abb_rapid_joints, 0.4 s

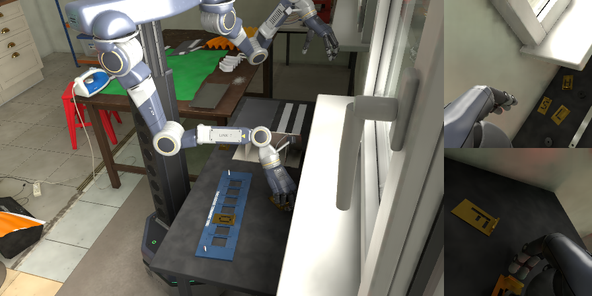R joints -27 25 -9 63 -28 -67 61, 534 -5 740, 0 0 -100, 95 -31 0, 23, tips 15 28 124, 24 66 125, 6 66 125, -10 40 66, -21 39 60. L joints 91 52 -39 110 65 -106 -11, 352 463 1058, 0 0 -100, -100 0 0, 96, tips 15 12 123, 21 -106 124, 4 -106 125, -13 -107 122, -28 -104 102. Torso joints 599. Base. Camera 1010 -740 1579, -58 57 -57, 73 67 -7
T_ROB_R: MoveAbsJ [-27.4,24.8,-9.3,63.4,-27.6,-67.2,60.7], vmax, fine, tool0;
T_ROB_R: g_MoveTo 22.7;
T_ROB_R: Set_thumb [14.8,27.9,123.9];
T_ROB_R: Set_index [24.2,65.5,125.0];
T_ROB_R: Set_middle [6.4,65.7,125.4];
T_ROB_R: Set_ring [-10.1,40.1,65.8];
T_ROB_R: Set_little [-21.2,39.4,59.7];
T_ROB_L: MoveAbsJ [91.1,52.3,-39.2,109.8,64.7,-105.7,-11.4], vmax, fine, tool0;
T_ROB_L: g_MoveTo 96.0;
T_ROB_L: Set_thumb [15.0,12.0,123.1];
T_ROB_L: Set_index [21.1,-105.6,124.2];
T_ROB_L: Set_middle [4.0,-106.2,125.3];
T_ROB_L: Set_ring [-12.6,-106.9,121.5];
T_ROB_L: Set_little [-28.2,-104.4,102.2];
Set_torso [599.4];
Set_base [0.0,0.0,0.0];

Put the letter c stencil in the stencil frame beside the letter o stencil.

T_ROB_R: MoveAbsJ [-27.4,24.8,-9.3,63.5,-27.6,-67.2,60.6], vmax, fine, tool0;
T_ROB_R: g_MoveTo 13.7;
T_ROB_R: Set_thumb [14.8,31.9,123.9];
T_ROB_R: Set_index [24.2,60.8,126.1];
T_ROB_R: Set_middle [6.4,59.8,125.4];
T_ROB_R: Set_ring [-10.1,40.1,65.7];
T_ROB_R: Set_little [-21.6,39.3,59.1];
Set_base [-0.2,-0.1,0.0];
